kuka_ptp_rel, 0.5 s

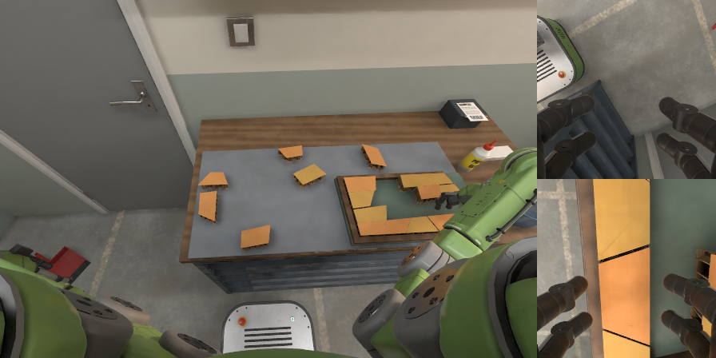R joints 53 1 57 56 117 152 61, 356 -566 83, 1 0 -100, 100 3 1, 65, tips 18 -41 147, 18 40 147, -18 40 147, -18 -40 146. L joints 66 -31 88 62 75 -164 -110, 229 524 119, 0 0 -100, 48 87 0, 56, tips 18 36 147, 18 -36 146, -18 -36 147, -18 37 147. Torso joints 759. Base. Head -3 56. Camera 103 -4 713, 56 -2 -83, -5 -100 0

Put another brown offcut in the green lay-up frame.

R: PTP_REL {A1 -13.69, A2 -16.77, A3 9.43, A4 9.93, A5 -7.84, A6 8.19, A7 4.67}
R: GRIP(65.7)
L: PTP_REL {A1 -0.01, A2 -0.11, A3 0.06, A4 0.07, A5 0.00, A6 -0.01, A7 0.02}
L: GRIP(56.0)
